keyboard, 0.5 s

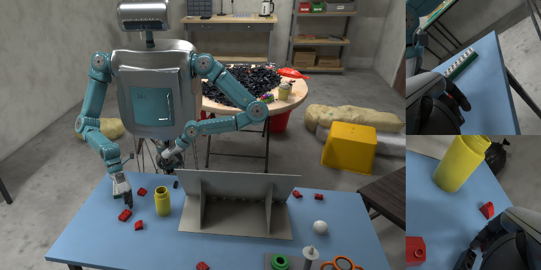R -340 842 872, 0 100 1, 47 0 -89, 30, tips 15 15 124, 15 78 125, 6 43 74. L -170 796 1030, 0 100 0, 96 0 27, 27, tips 16 -18 106, 16 -76 108, 6 -44 75. Base. Camera 859, -2 52 86, 100 3 0

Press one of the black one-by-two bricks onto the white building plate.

R> f2 x13 thumb 0 10 0 index 0 -10 0 L> x1
